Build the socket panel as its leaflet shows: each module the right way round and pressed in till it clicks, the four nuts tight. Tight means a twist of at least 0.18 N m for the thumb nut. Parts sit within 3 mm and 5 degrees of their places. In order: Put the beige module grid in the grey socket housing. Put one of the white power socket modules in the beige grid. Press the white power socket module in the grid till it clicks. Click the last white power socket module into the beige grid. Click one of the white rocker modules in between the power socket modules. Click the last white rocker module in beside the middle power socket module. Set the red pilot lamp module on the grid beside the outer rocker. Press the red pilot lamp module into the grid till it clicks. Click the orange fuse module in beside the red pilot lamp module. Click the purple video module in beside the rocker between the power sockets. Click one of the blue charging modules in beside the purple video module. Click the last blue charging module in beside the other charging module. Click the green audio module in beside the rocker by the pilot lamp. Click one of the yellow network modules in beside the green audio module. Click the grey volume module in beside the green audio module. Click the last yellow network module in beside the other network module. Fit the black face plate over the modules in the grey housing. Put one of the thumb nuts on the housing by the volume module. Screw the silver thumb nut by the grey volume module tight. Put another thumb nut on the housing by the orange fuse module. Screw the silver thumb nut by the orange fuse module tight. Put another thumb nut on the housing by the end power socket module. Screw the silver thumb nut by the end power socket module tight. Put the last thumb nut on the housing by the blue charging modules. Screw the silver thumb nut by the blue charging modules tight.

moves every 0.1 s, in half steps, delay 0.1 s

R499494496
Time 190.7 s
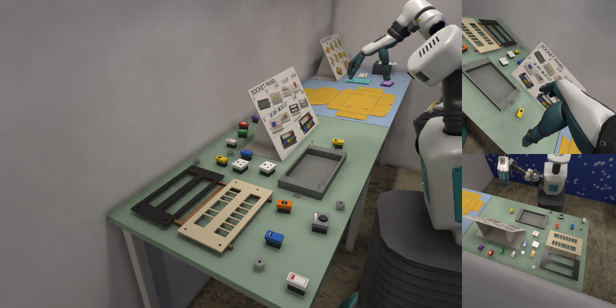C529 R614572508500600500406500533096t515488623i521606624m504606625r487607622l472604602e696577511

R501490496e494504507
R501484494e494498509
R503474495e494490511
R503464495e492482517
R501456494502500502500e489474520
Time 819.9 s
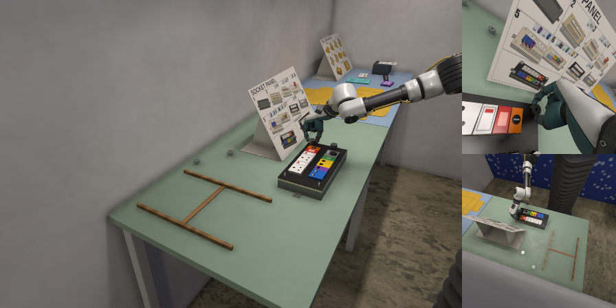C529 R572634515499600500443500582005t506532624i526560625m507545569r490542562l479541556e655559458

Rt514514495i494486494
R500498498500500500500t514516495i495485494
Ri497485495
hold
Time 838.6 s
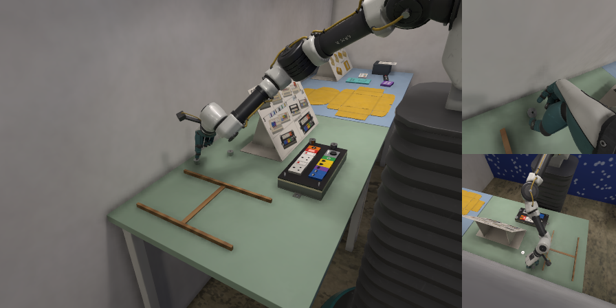C529 R459637502472596497488499599023t515521624i515573625m506544574r490540566l479539560e547550481

hold
hold
R500506498
R497518497
R497526497
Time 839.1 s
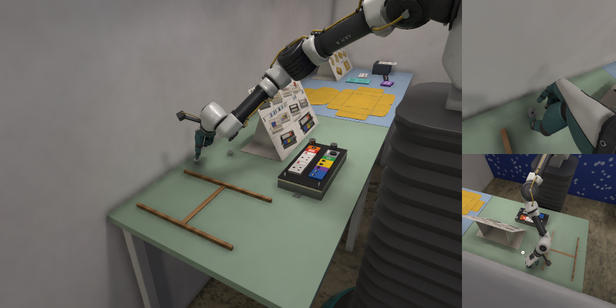C529 R459637502472596497488499599023t515521624i515573625m506544574r490540566l479539560e547551481

R497524495500498502500
R501520496
R503514497
R505510497
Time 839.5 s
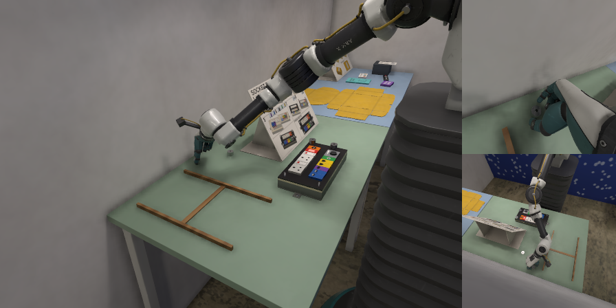C529 R458643502472596496487500599023t515521624i515573625m506544574r490540566l479539560e548558474

R503506497
R503502497
hold
hold
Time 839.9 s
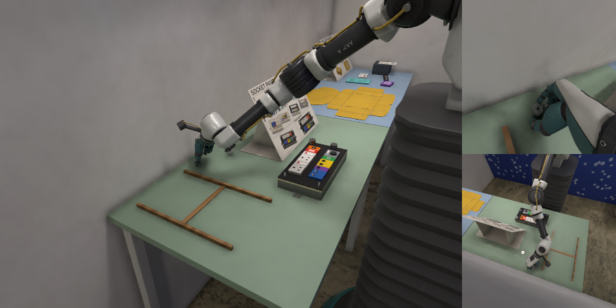C529 R458646502472596497487500599023t515521624i515573625m506544574r490540566l479539560e548561471

Rt500505500i499496500
hold
Ri500496500
Rt500504500i500496500
Ri500496500
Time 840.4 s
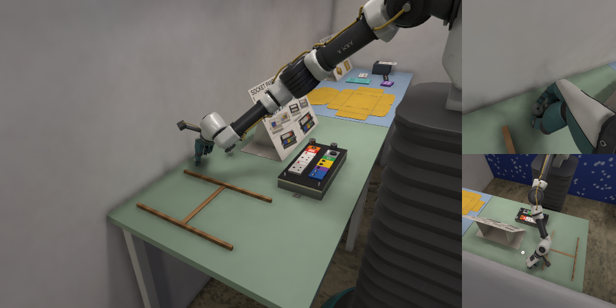C529 R458646502472596497487500599017t515525624i515570625m506544574r490540566l479539560e548561471

Rt500504500i500496500
Rt500504500i500496500
Rt500504500i500498500
Rt501505499i501495499
Rt501515495i502484495m500500497r500500497l500501498
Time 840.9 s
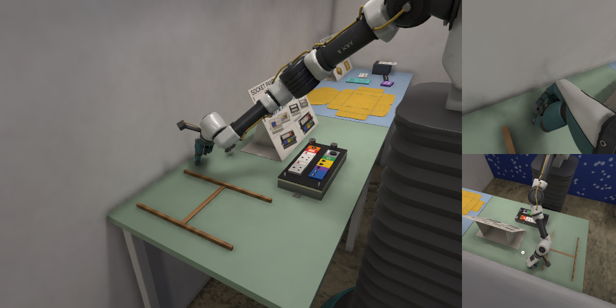C529 R458645502472596497487500599011t515529625i515567626m506544574r490540566l479539560e548561471

Rt502525490i504474490l500500497
Rt503527489i505472488m500500497r500500497
Rt503527489i505472488m500500497r500500497l501500497
Rt503523492i505475491m500500497r500500497
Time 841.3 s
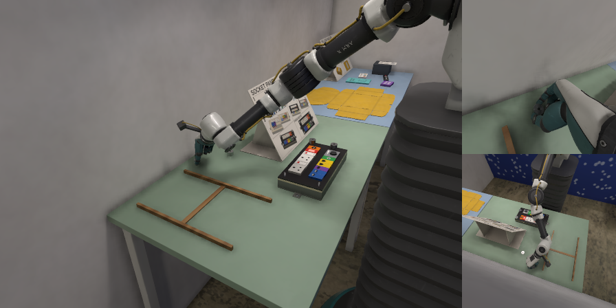C529 R458646502472596497487500599007t515532624i515564625m506544571r490540563l479539557e548561471

Rt502515495i503483495m500500497r500500497l501501498
Rt502510497i499488496m500500497r500500497l500500498
Rt504511497i497488496m500500497l500500498
Rm500500497r500501497l500500498
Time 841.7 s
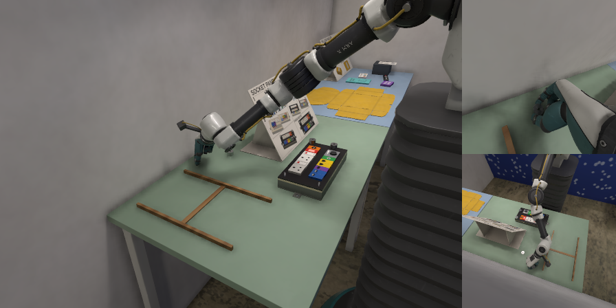C529 R458646502472596497487500599008t515530624i517564625m506544567r490540559l479540554e548561471

Rm500500497l500501498
hold
R502488498
R502476498500502498500t500513497i501489497m500501499r499501499l500501499
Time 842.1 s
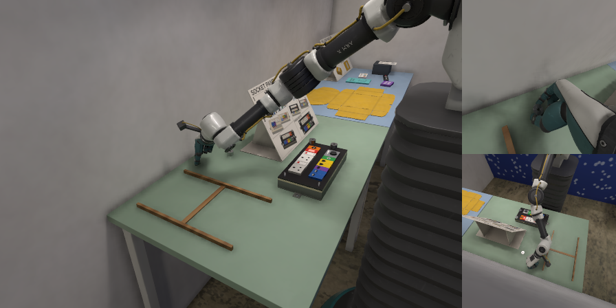C529 R458646502472596497487500599009t516530624i516564625m506544564r491541557l479540552e548561471

R500462498
R501450496
R505442485507496495500r500502499l500501500
R513440468519488490500
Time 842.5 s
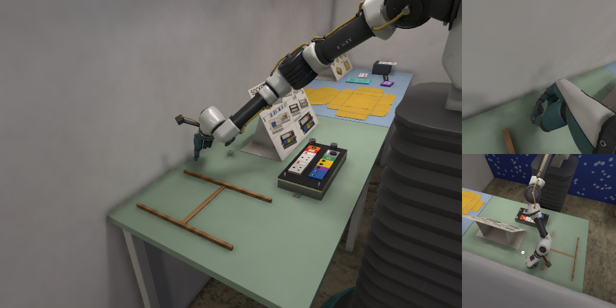C529 R458639502473596497488499599009t516530624i515565625m507545563r490542556l478541551e547556476

R521448449525482487500t501515495i502485495
R530460437527476488500t502518494i503482494
R539472427525472489500t502521492i504479492
R548484421521472490500t502523491i504477491
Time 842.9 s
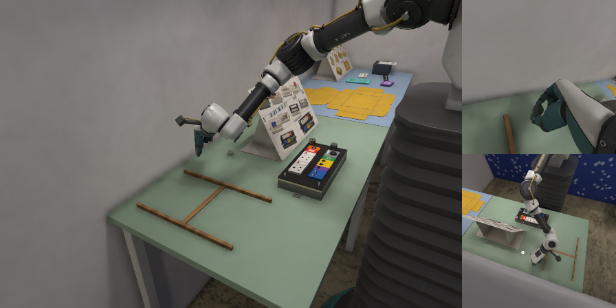C529 R462631492480597510475485596008t516531624i515564625m507545563r490543556l478542551e546546483

R555492418516472491500t502526490i504474490
R559498419510472494500t502527489i504473489
R560500423505472495500
R560500423500474498500
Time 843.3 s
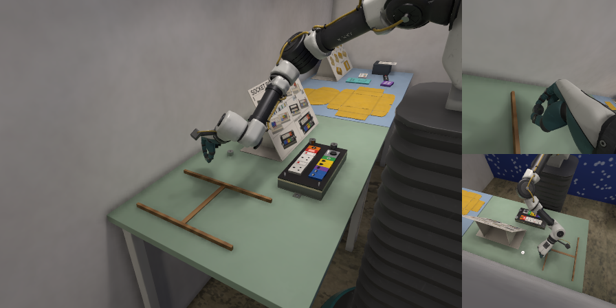C529 R473630477482597516456477587007t515532624i518564625m507545563r490543556l478542551e550546486

R560500425496478499500t505526489i500474488
R562498426494480501500t509524490i498475488
R562496426492482500500
R563496426488482499500t511519494i501482493
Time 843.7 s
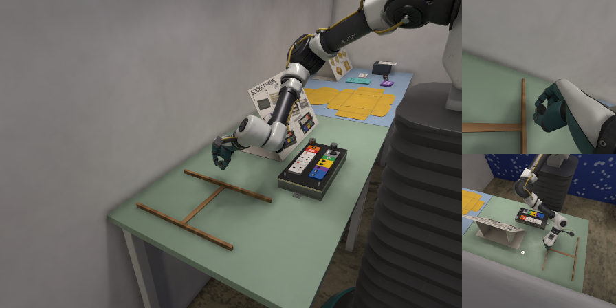C529 R484630463480597511444479580004t511534623i518561625m507545563r490543556l478542551e555548489

R561494429485486501500t509521492i501481492
R557492435484488500500t507520493i501483493
R555492438484490500500t501517494i502486495m500500499
R549494443484492500500t498511497i501491498
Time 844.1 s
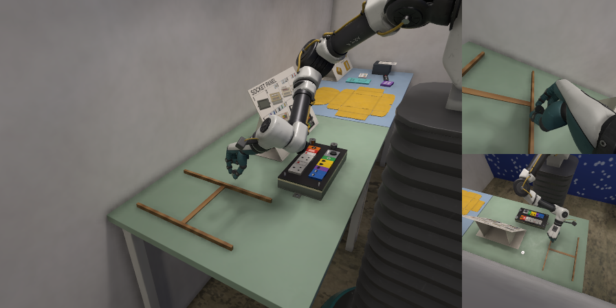C529 R496629449479598500437486576005t520533624i515561624m507545563r490543556l478542551e563552490

R544494448484494500500i501491497
R539494455484496500500i502490497
R533494462486496499500t500512496i502487496
R528494467488498499500
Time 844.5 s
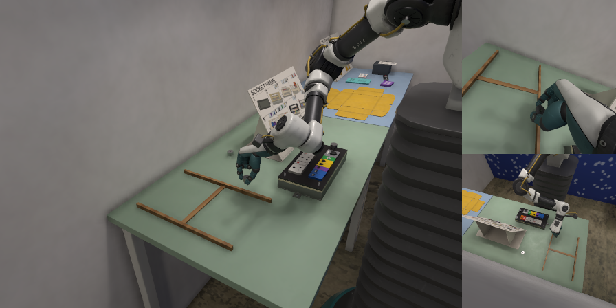C529 R504628440478597488434494575006t517533624i516562625m507545562r490543556l478542551e570556491

R522492474490498500500
R517494479
R511496486496498499500
hold
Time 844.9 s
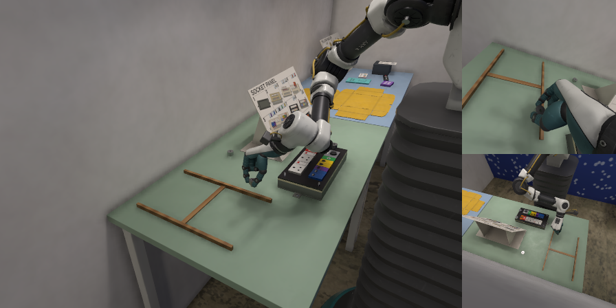C529 R508627435479596482433499574005t517533624i515562625m507545562r490543556l478542551e575558491

R501496496498500500500
hold
hold
hold
